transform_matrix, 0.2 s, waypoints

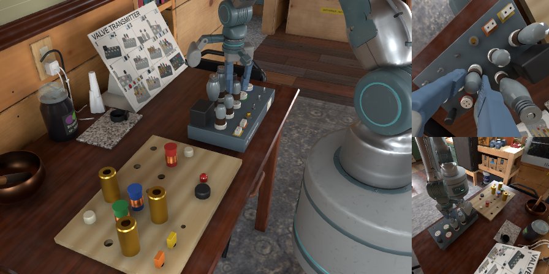R 532 -195 121, 0 0 -100, 67 74 0, 30. Camera -32 693 696, 48 -64 -59, -80 -60 0
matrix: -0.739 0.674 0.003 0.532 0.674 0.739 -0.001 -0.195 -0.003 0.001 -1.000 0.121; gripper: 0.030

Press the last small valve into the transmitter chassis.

matrix: -0.739 0.674 0.003 0.532 0.674 0.739 -0.003 -0.192 -0.004 0.000 -1.000 0.121; gripper: 0.000
